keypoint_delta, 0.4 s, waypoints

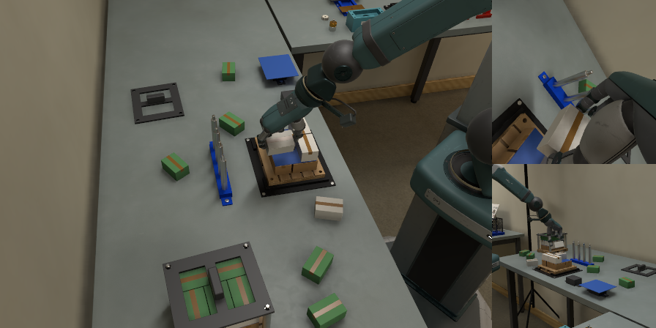R 69 641 678, 2 96 27, -97 8 -21, 36, tips 15 12 124, 15 81 126, 7 44 63. Base. Camera 769, 0 72 69, 100 1 0

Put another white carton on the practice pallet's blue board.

R504505504486500499516498505t500512499i501488499m500500500
